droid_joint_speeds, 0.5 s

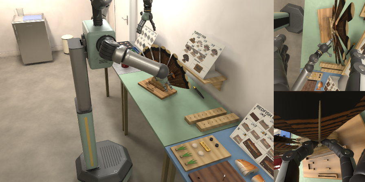R joints 68 23 -113 85 2 -22 -134, 627 71 140, 56 59 -58, 13 -75 -65, 3, tips 0 -11 145, 23 100 131, 0 10 147, -23 99 133. L joints 151 30 -128 106 -76 48 -17, 479 200 562, 0 0 -100, 99 16 0, 126, tips 0 76 145, 23 -74 147, 0 -74 147, -23 -74 147. Torso joints 941. Base. Camera -165 -1463 1120, 27 79 -54, 95 -31 1

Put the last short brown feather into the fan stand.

[-0.03, -0.04, -0.01, -0.04, 0.02, -0.01, -0.01, 1.00, 0.000, 0.000, 0.000, 0.000, 0.000, 0.000, 0.000, 0.000, 0.000, 0.000, 0.000, 0.000, 0.00, 0.00, 0.00, 0.00, 0.00, 0.00, 0.00, 0.00, 0.000, 0.000, 0.000, 0.000, 0.000, 0.000, 0.000, 0.000, 0.000, 0.000, 0.000, 0.000, 0.000, 0.000, 0.000, 0.000]
